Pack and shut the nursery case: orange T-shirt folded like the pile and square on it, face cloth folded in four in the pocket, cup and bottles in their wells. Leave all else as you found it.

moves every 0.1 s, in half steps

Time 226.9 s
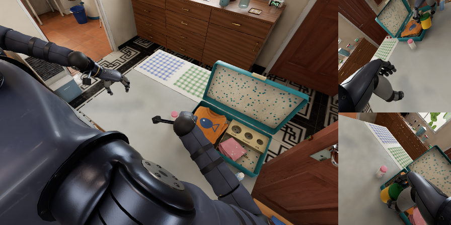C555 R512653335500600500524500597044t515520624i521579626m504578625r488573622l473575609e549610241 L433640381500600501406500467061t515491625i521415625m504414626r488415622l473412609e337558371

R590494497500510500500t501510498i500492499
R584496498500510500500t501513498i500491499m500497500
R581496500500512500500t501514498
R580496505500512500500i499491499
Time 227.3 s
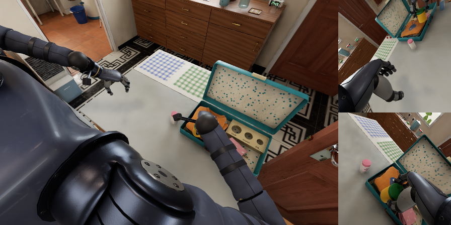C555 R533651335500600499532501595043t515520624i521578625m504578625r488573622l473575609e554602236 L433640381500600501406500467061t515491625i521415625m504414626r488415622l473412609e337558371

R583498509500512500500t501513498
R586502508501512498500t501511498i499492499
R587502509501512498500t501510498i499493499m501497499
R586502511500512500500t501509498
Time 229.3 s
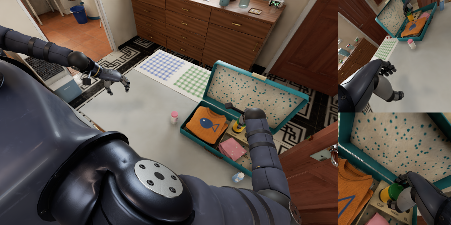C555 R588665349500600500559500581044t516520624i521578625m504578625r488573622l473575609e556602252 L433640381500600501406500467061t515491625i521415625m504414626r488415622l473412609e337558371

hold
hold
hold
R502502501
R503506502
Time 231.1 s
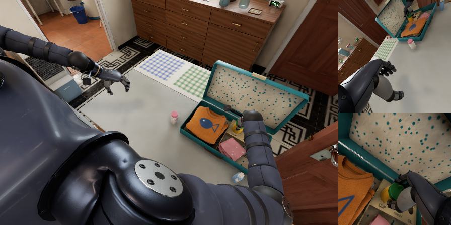C555 R589671350500600500559500581044t516520624i521578625m504578625r488573622l473575609e554604254 L433640381500600500406500467061t515491625i521415625m504414626r488415622l473412609e337558371

R499506502
R499506502
hold
hold
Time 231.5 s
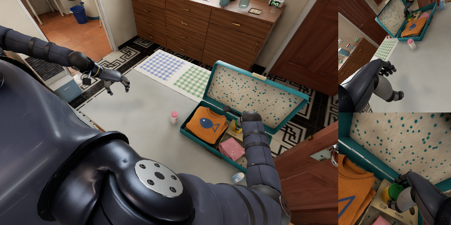C555 R588672350500600500559500581044t516520624i521578625m504578625r488573622l473575609e554605255 L433640381500600500406500467061t515491625i521415625m504414626r488415622l473412609e337558371

hold
R500502500
R500506500
R500508500
R500508500
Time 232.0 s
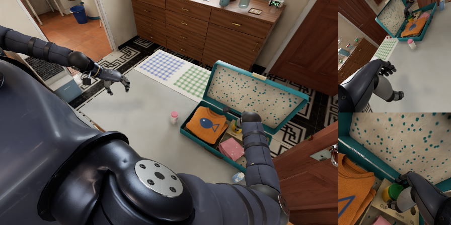C555 R589674350500600500559500581044t516520624i521578625m504578625r488573622l473575609e553605255 L433640381500600500406500467061t515491625i521415625m504414626r488415622l473412609e337558371

R500508500
R498508499
R498508499
R500508500
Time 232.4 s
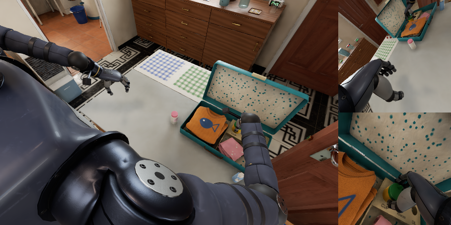C555 R589675350500600500559500581044t516520624i521578625m504578625r488573622l473575609e553606256 L433640381500600501406500467061t515491625i521415625m504414626r488415622l473412609e337558371

R500508500t500512498
R500508500
hold
hold
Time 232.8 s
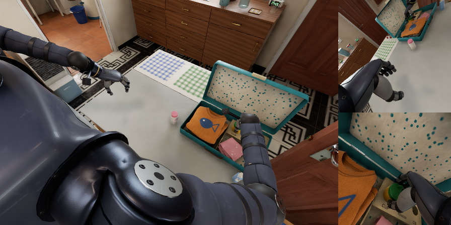C555 R589676350500600500559500581044t515520624i521578625m504578625r488573622l473575609e552606256 L433640381500600501406500467061t515491625i521415625m504414626r488415622l473412609e337558371

hold
Rt500509499i500494500
Rt500503500i500498500m500499500
Rt500499500i500501500m500501500r500501500l500501500
Rt500498500i500502500m500502500r500503500l500503500
Rt500497500i500503500m500504500r500504500l500504500
Ri500503500
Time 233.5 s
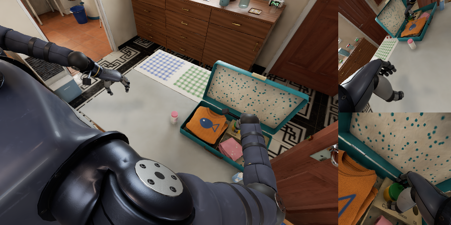C555 R589677350500600500559500581050t515517624i521581626m504582625r488576622l473578609e552606256 L433640381500600500406500467061t515491625i521415625m504414626r488415622l473412609e337558371

Rt500496500i500502500m500501500r500503500l500503500
Ri500499500m500498500r500505500l500504500
Rt500495500i500501500m500501500r500507500l500505500
R501498498l500505500
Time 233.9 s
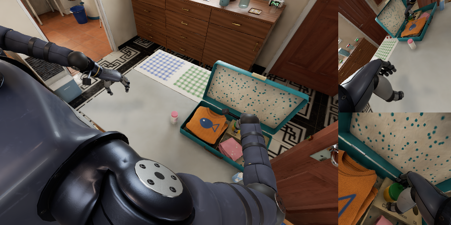C555 R589677350500600500559500581053t515513624i521582626m504581625r487581622l473582609e552606256 L433640381500600501406500467061t515491625i521415625m504414626r488415622l473412609e337558371

R501496498t500497500l500504500
R498488499m500501500
R497480501t500499500i500501500m500501500r500501500
R498468499
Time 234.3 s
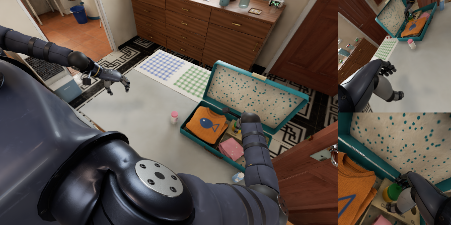C555 R588674350500600500559500581058t515510624i521584626m504584625r487584622l472586609e553605255 L433640381500600501406500467061t515491625i521415625m504414626r488415622l473412609e337558371

R500454500t500499500m500501500l500501500
R500444500
R498442499
R498462499
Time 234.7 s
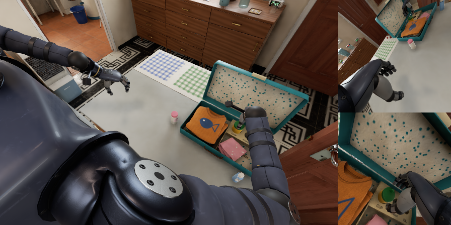C555 R588662350500600500559500581059t515510624i521584626m504584625r487585622l472587609e556602252 L433640381500600500406500467061t515491625i521415625m504414626r488415622l473412609e337558371

R498486499
hold
hold
hold
hold
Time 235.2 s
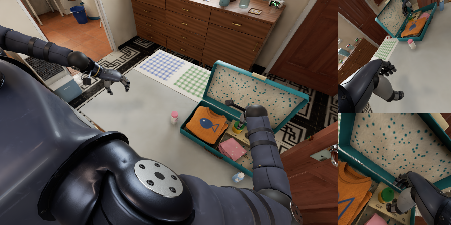C555 R588662350500600500559500581059t515510624i521584626m504584625r487585622l472587609e556602252 L433640381500600500406500467061t515491625i521415625m504414626r488415622l473412609e337558371

R470492504500496500500e505494496
R441484505500490500500e503496490
R432482505500488500500
R432484505499488502500
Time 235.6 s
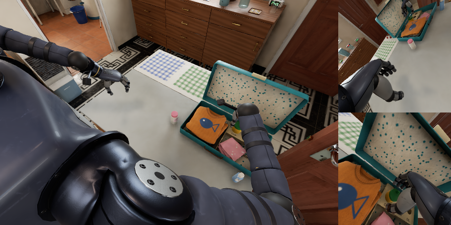C555 R576659351500600500554500584059t515510624i521584626m504584625r487585622l472587609e556601250 L433640381500600500406500467061t515491625i521415625m504414626r488415622l473412609e337558371

R432486509499488502500
R433490512500486500500
R428496512500488500500
R424500511500490500500
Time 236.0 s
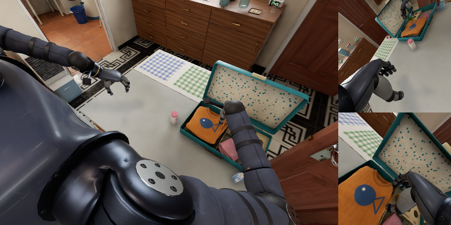C555 R561657353500600500546500589059t515510624i521584626m504584625r487585622l472587609e555603250 L433640381500600500406500467061t515491625i521415625m504414626r488415622l473412609e337558371

R420500514500488500500
R419500516499488502500
R419502516499490502500
R418504517500490500500
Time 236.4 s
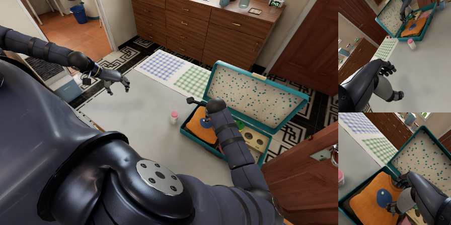C555 R546657356500600500539500592059t515510624i521584626m504584625r487585622l472587609e551607254 L433640381500600501406500467061t515491625i521415625m504414626r488415622l473412609e337558371

R420504518500488500500e482516527
R420504518500488500500e483516529
R423500520500490500500e479518532
R424498523500490500500
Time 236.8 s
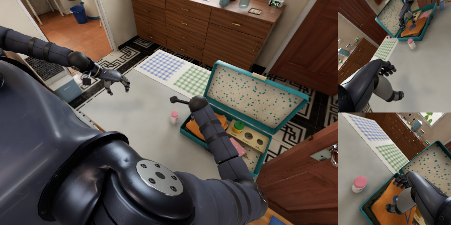C555 R529658360500600500532500595059t515510624i521584626m504584625r487585622l472587609e547612260 L433640381500600500406500467061t515491625i521415625m504414626r488415622l473412609e337558371

R432496521500490500500
R439498518500490500500
R445504515500490500500
R452508511
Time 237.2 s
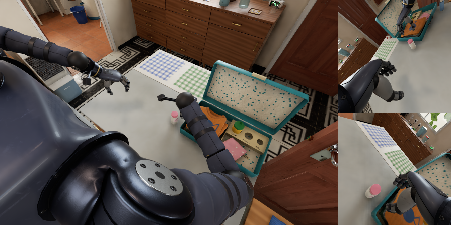C555 R514658364500600500524500597059t515510624i521584626m504584625r487585622l472587609e542615266 L433640381500600501406500467061t515491625i521415625m504414626r488415622l473412609e337558371

R456516509499496502500
R458524508499494502500
R464526507500494500500
R469524505
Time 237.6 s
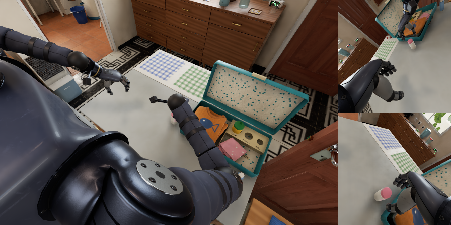C555 R506662366500600499521501598059t515510624i521584626m504584625r487585622l472587609e537618269 L433640381500600501406500467061t515491625i521415625m504414626r488415622l473412609e337558371

R482514503
R493504500
hold
R500500500500498500500
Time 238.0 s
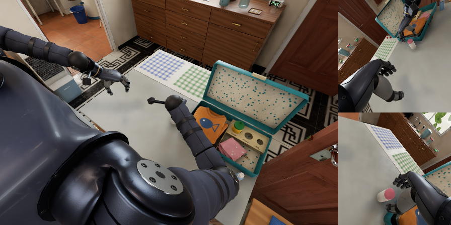C555 R504664366500600499520501598059t515510624i521584626m504584625r487585622l472587609e535619270 L433640381500600501406500467061t515491625i521415625m504414626r488415622l473412609e337558371

hold
hold
R500516500t500501500l500499500
R498534499r500499500l500498500
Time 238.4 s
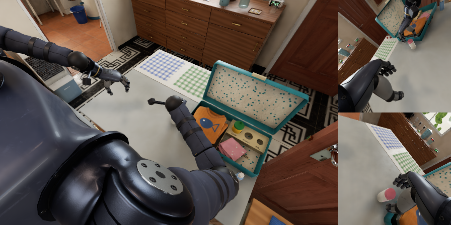C555 R504666366500600499520501598059t515510624i521584626m504584625r487585622l472587609e535619270 L433640381500600500406500467061t515491625i521415625m504414626r488415622l473412609e337558371

R497540498t501505500i500498500m500499500e493506496
R497534498t500501500m500498500r500498500l500499500e495504497
R497526501t501506500i500497500
R497522501t500499500m500498500r500498500l500499500
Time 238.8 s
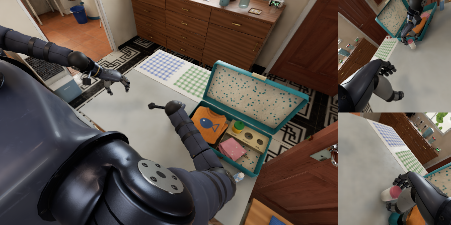C555 R503673366500600499520501598053t515514625i521582626m504583625r487583622l472585609e533620270 L433640381500600501406500467061t515491625i521415625m504414626r488415622l473412609e337558371

R497514501t500504500i500498500m500499500
R500510500t500498500i500500499
R500504500i500501500
Ri500501500
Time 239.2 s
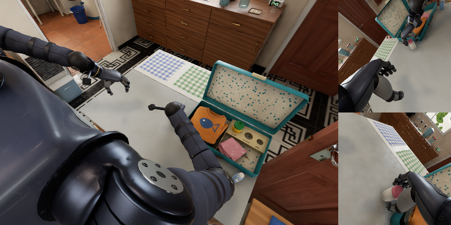C555 R503675366500600499520501598054t515513625i521582625m504582625r488582622l472584609e533621269 L433640381500600500406500467061t515491625i521415625m504414626r488415622l473412609e337558371

Rt500501500i500499500r500499500l500499500
Rt500501500m500498500
Rt500503500i500497500m500496500r500497500l500497500
Rt500507499i500496500m500498500
Rt500502500i500498500m500498500
Rt500507499i500496500m500498500
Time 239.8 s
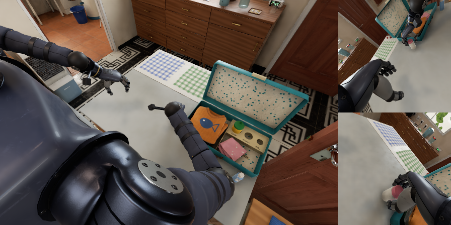C555 R503675366500600499520501598046t515517624i521578625m504579625r488579622l472581610e532621269 L433640381500600500406500467061t515491625i521415625m504414626r488415622l473412609e337558371

Rt500500501i500498500m500497500r500497500l500497500
Rt500504500i500497500m500499500
Rt500500501i500498500m500497500r500497500l500498500
Rt500505499i500497500m500499500r500497500l500497500
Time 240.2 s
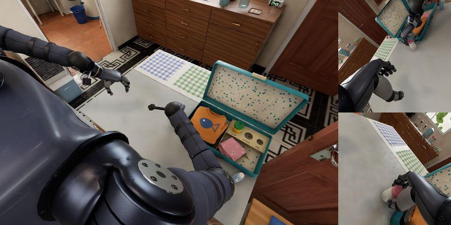C555 R503675366500600499520501598040t515521625i521575625m504577625r488576622l472578609e532621269 L433640381500600500406500467061t515491625i521415625m504414626r488415622l473412609e337558371

Rt501512497i500493499m500496499r500496500l500496500
Rt501521495i500489498m500494499
R499500497r500495500l500495500
Rt501513497i499491498r500496500
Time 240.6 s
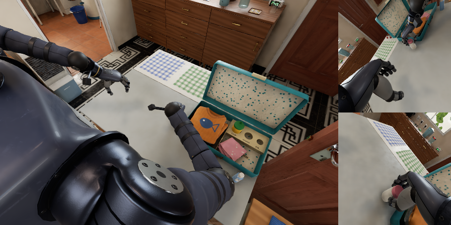C555 R503675366500600499520501598032t515526624i522572625m504575625r488571622l472573609e533621269 L433640381500600500406500467061t515491625i521415625m504414626r488415622l473412609e337558371

Rt501510498l500497500
R500500500t501511497
Rt501516496i500489498m500493499r500499500
Rt501517495
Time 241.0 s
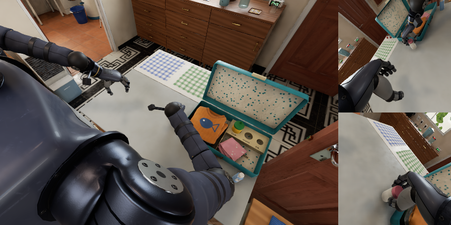C555 R503675366500600499520501598032t515526624i521572625m504574625r488569622l472571610e533621269 L433640381500600500406500467061t515491625i521415625m504414626r488415622l473412609e337558371

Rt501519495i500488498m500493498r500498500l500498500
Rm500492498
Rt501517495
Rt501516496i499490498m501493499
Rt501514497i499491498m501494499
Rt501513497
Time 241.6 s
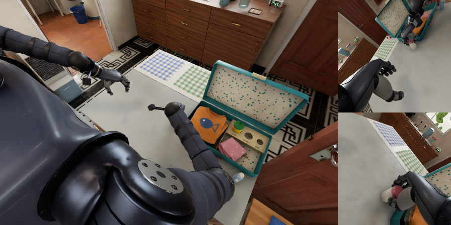C555 R503675366500600499520501598032t515525624i521571625m504574626r488567622l472569610e532621269 L433640381500600500406500467061t515491625i521415625m504414626r488415622l473412609e337558371

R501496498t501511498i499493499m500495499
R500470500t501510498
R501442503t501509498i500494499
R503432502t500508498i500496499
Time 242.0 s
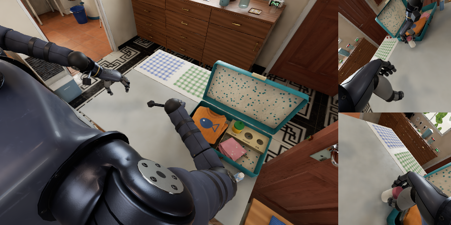C555 R503667366500600499520500598032t516525624i521570625m504574626r488567622l472569610e534620270 L433640381500600500406500467061t515491625i521415625m504414626r488415622l473412609e337558371

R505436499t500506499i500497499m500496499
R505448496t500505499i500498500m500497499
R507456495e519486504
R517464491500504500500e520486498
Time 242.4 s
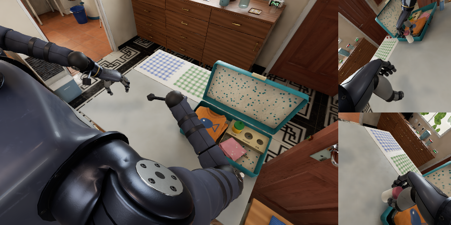C555 R504656365500600500520500598033t516524624i521571626m504574626r488567622l472569610e537617271 L433640381500600500406500467061t515491625i521415625m504414626r488415622l473412609e337558371

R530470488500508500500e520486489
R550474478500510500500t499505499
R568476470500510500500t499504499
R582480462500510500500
